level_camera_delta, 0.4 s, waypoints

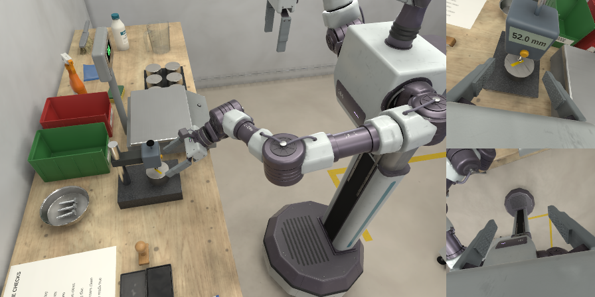R 148 410 805, 0 100 0, -19 0 98, 104. L -172 766 648, -80 59 -15, -19 0 98, 96. Camera 1788, 1 74 68, 100 -1 0

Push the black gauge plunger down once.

R500500501 L500410500500500500443
